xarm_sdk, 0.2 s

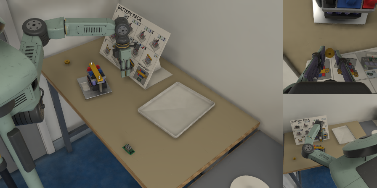R 766 7 68, 0 0 -100, 47 88 0, 28. Base. Camera -98 -732 925, 60 44 -67, 59 -81 0
arm.set_servo_cartesian([766.1, 6.7, 68.2, -179.8, -0.1, 152.1])
arm.set_gripper_position(200)
base.move(0.0, 0.0, 0.0)

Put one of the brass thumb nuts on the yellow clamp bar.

arm.set_servo_cartesian([766.0, 6.8, 70.0, -179.8, -0.1, 152.3])
arm.set_gripper_position(5)
base.move(-0.1, -0.2, 0.0)
